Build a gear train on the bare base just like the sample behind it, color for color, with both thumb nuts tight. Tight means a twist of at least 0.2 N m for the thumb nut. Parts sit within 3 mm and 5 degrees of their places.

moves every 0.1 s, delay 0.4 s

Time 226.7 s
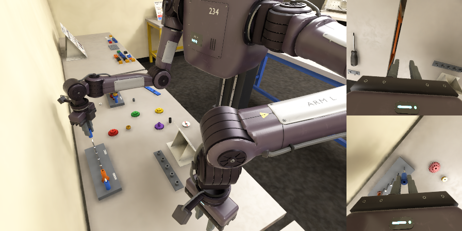C537 R409648409500600500524500597017e485603457 L520628305499600500440500580028e590536309

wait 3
R500502501
R500504501
R500504501
R501504502
R501505502
R500504501
R500502501
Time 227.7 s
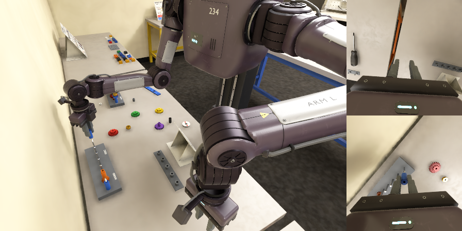C537 R409649409500600500524500597017e485603457 L520628305499600500440500580028e590536309

R500501502
R501501502
R501501501
R500501501
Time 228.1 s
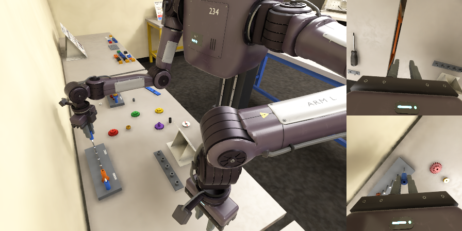C537 R409651409500600500524500597017e485604458 L520628305499600500440500580028e590536309

R500502501
hold
R500503501
R500504501
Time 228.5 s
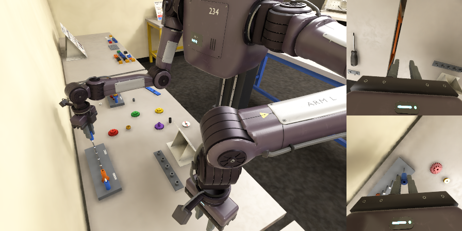C537 R409652409500600500524500597017e485604458 L520628305499600500440500580028e590536309

R500500501
hold
hold
hold
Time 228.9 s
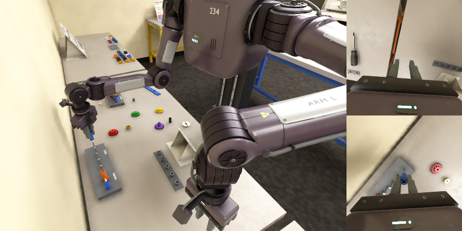C537 R409652409500600500524500597017e485604458 L520628305499600500440500580028e590536309

hold
hold
hold
R501502502
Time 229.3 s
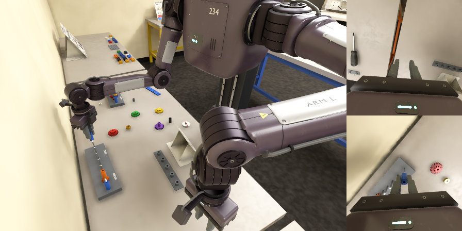C537 R409652408500600500524500597017e485604458 L520629305500600500440500580028e590536309

hold
R500503502
hold
R501503501
R500503502
hold
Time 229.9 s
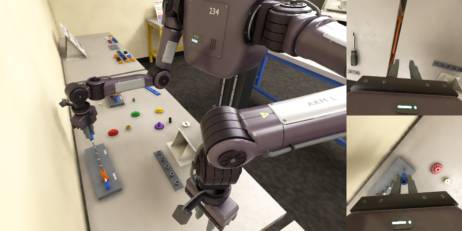C537 R409652409499600500524500597017e485604458 L520628305499600500440500580028e590536309

hold
R501504503
R502503502
hold
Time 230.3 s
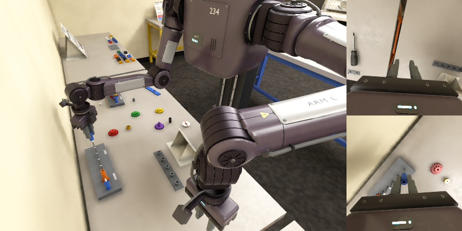C537 R409652409500600500524500597017e485604458 L520628305499600500440500580028e590536309

hold
R502503501
R502503500
R501504500
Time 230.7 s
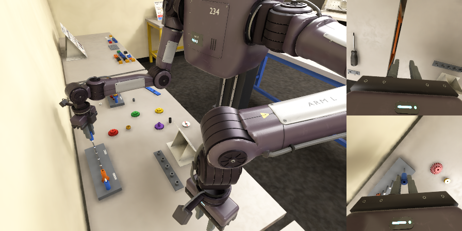C537 R409652409499600500524500597017e486604458 L520629305500600500440500580028e590536309

R500503501
hold
R499503501
R499503502
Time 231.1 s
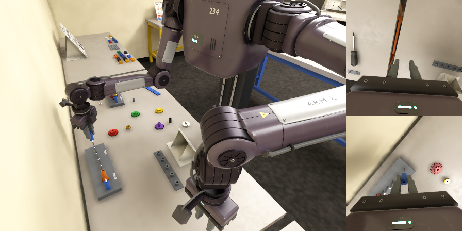C537 R409652408499600500524500597017e485604458 L520628305499600500440500580028e590536309

R499503503
hold
R500503504
R501503505
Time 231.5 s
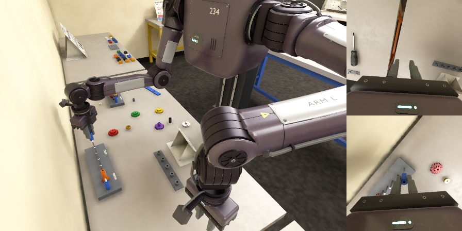C537 R409652408500600500524500597017e485603458 L520628305499600500440500580028e590536309

hold
R501501502
R501501501
R501501501
